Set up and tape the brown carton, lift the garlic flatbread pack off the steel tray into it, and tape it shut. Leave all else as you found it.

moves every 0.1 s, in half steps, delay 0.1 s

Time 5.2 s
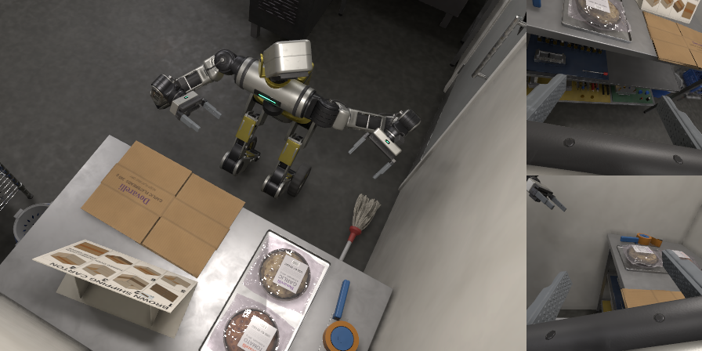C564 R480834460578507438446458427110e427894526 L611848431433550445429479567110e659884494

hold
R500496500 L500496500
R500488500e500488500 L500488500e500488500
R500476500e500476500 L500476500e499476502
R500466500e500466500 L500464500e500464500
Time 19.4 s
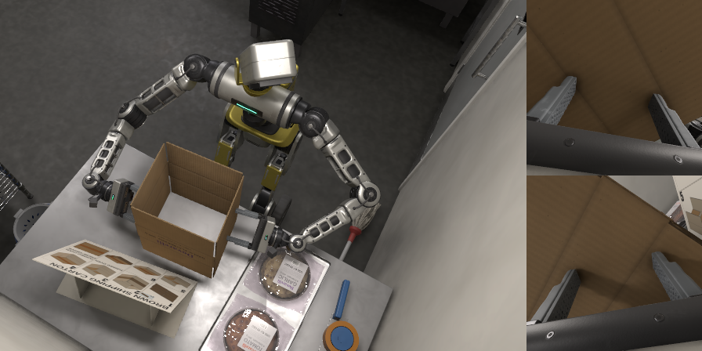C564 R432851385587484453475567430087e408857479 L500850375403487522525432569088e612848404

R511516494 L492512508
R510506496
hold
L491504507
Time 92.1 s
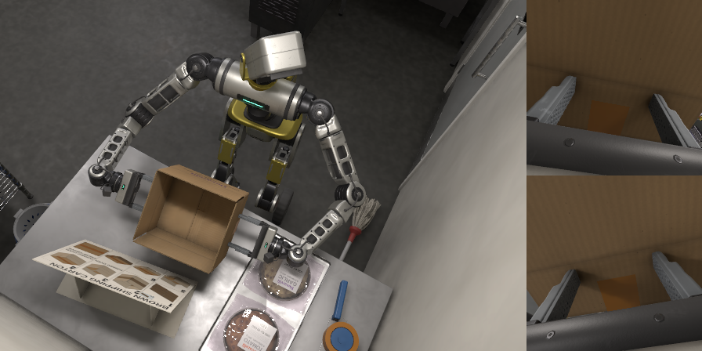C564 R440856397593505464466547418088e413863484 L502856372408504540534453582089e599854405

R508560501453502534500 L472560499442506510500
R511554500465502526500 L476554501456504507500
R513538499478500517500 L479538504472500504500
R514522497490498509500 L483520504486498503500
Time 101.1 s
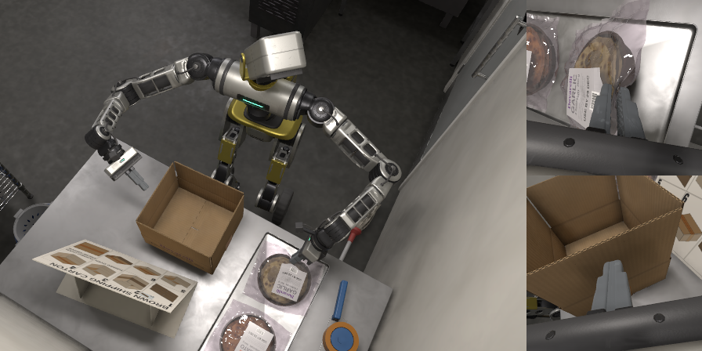C564 R431844401567549443436499424000e402849497 L551863350451585481542542580009e625830414

hold
hold
hold
hold
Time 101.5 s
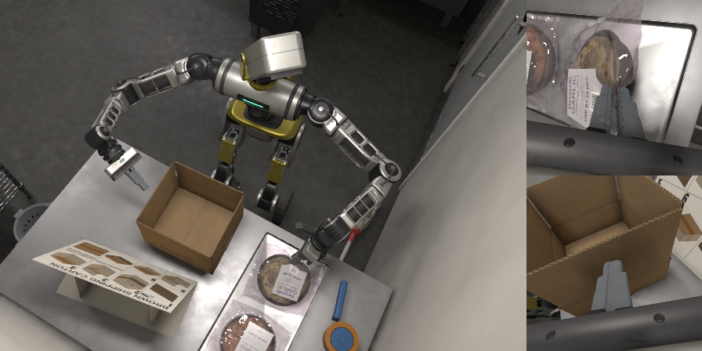C564 R431844401567549443436499424000e402849497 L551863350451585481542542580009e625830414

hold
hold
hold
hold
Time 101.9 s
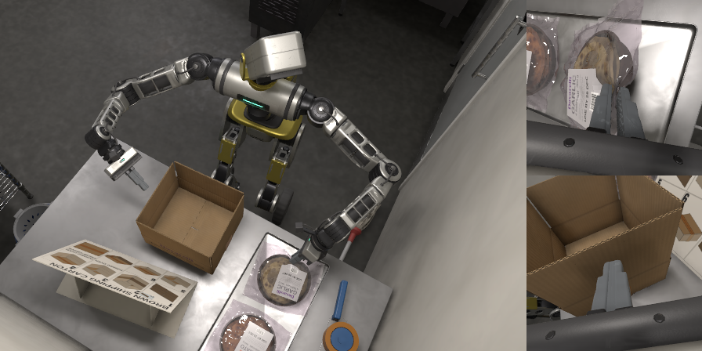C564 R431844401567549443436499424000e402849497 L551863350451585481542542580009e625830414

hold
hold
hold
hold
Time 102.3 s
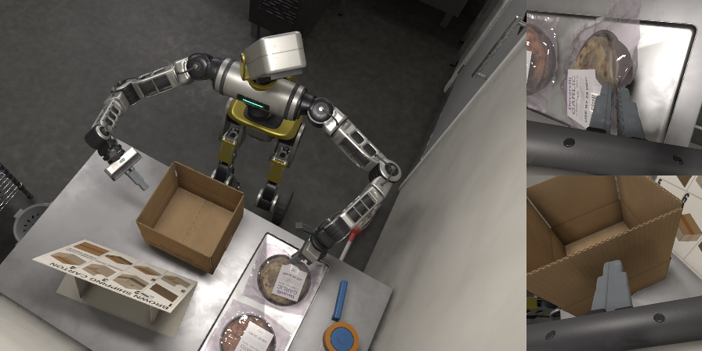C564 R431844401567549443436499424000e402849497 L551863350451585481542542580009e625830414

hold
hold
hold
hold
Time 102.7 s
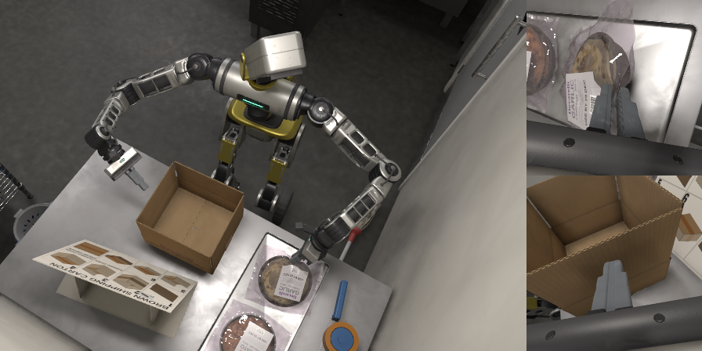C564 R431844401567549443436499424000e402849497 L551863350451585482542542580008e625830414

hold
hold
hold
hold
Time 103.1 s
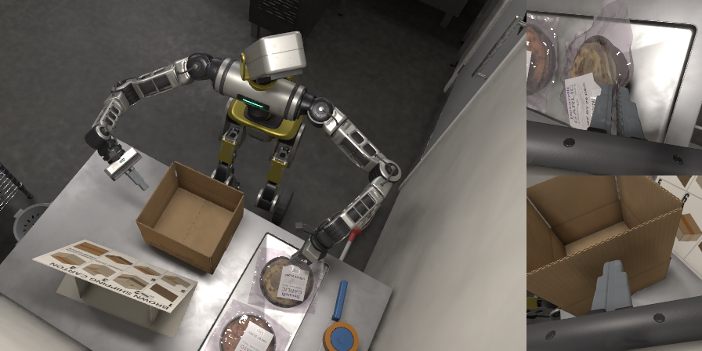C564 R431844401567549443436499424000e402849497 L551863350451585481542542580008e625830414

hold
hold
hold
hold
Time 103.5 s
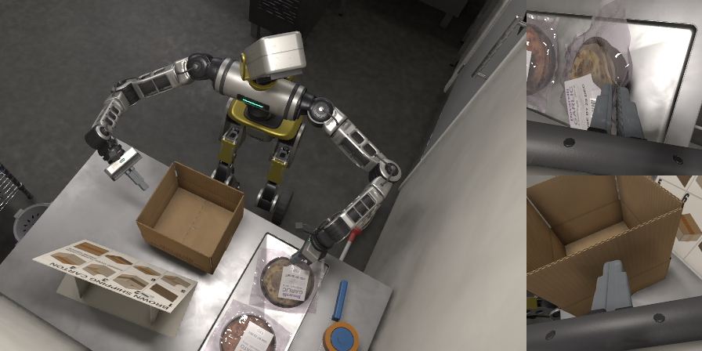C564 R431844401567549443436499424000e402849497 L551863350451585481542542580007e625830414

hold
hold
hold
hold
